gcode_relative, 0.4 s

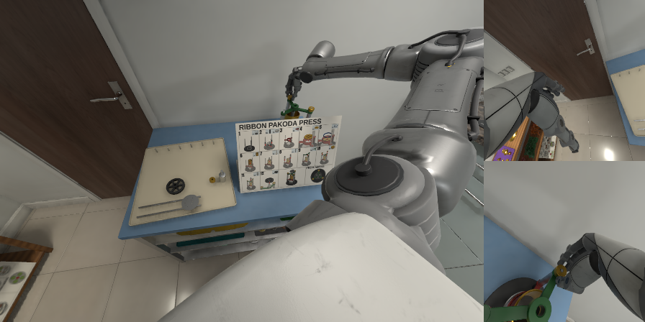R 604 -690 222, -1 0 -100, 92 -39 -1, 19, tips 15 32 134, 27 68 136, 7 66 135, -11 43 66. L 583 312 465, 0 0 -100, -100 0 0, 104, tips 9 10 133, 25 -112 135, 7 -113 135, -11 -113 131. Base. Head -35 50. Camera 118 -46 639, 52 -36 -77, -57 -82 0

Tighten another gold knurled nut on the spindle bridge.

T1 G91 G1 X1.3 Y0.9 Z0.6 A0.0 B-0.4 C-42.8 S4.4
T1 M100 (thumb) -0.2 1.5 -0.8
T1 M100 (ring) 0.0 1.4 -4.0
T2 G91 G1 X0.2 Y0.8 Z-0.3
